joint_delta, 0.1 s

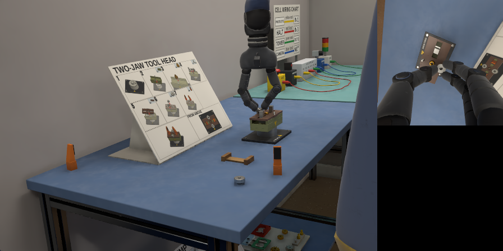R joints 117 38 -121 99 -73 18 106, 800 -265 965, 0 0 -100, 74 68 0, 9, tips 0 -16 175, 15 15 177, -15 15 178. Torso joints 631. Camera -172 577 1233, 83 -50 -25, -53 -85 -7

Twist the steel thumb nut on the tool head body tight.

R488504517499488493693496t500503499i500499500m500498499
